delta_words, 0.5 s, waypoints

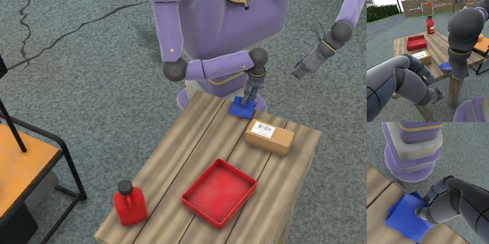R 157 1297 1214, -30 76 -57, 36 65 67, 3, tips 26 26 106, 26 45 104, 7 45 104. L 328 1173 1234, -44 86 26, 50 -1 87, 20, tips 27 -16 106, 26 -52 107, 7 -52 107. Camera 2112, -5 75 66, 100 6 0

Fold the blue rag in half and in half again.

R left 1 up 10 near 1 tipaway 1 tipright 1 close 3t501515496i500499499m500499499 L open 1t500500500i500499500m500499500
